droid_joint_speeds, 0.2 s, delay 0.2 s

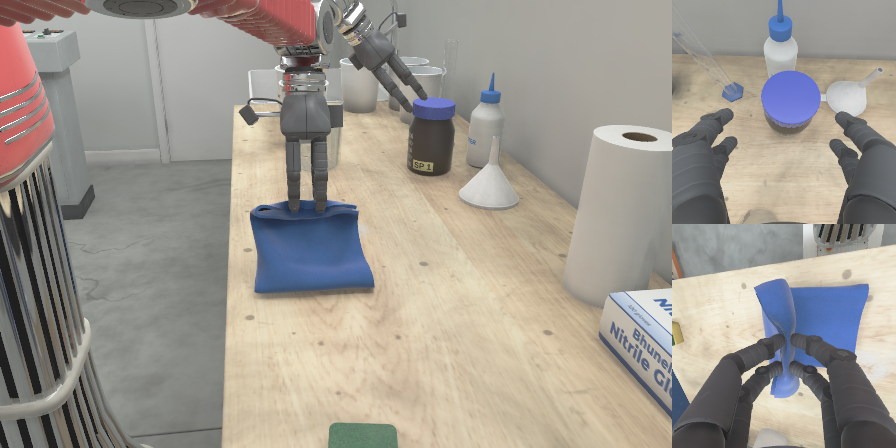R joints 104 25 -114 93 -85 85 158, 518 -165 1016, -1 -27 -96, 5 96 -27, 4, tips 18 -5 147, 18 14 148, -18 12 147, -18 -8 148. L joints 99 33 -109 71 -110 48 -39, 768 249 1069, 64 1 -77, 1 -100 0, 114, tips 18 65 146, 18 -65 147, -18 -65 147, -18 65 146. Torso joints 516. Camera 443 -933 1353, 14 89 -44, 99 -15 1

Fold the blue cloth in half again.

[-0.20, -0.38, -0.09, -0.31, -0.08, 0.05, 0.12, 1.00, 0.000, 0.000, 0.000, 0.000, 0.000, 0.000, 0.000, 0.000, 0.000, 0.000, 0.000, 0.000, 0.00, 0.00, 0.00, 0.00, 0.00, 0.00, 0.00, 0.09, 0.000, 0.000, 0.000, 0.000, 0.000, 0.000, 0.000, 0.000, 0.000, 0.000, 0.000, 0.000, 0.000]
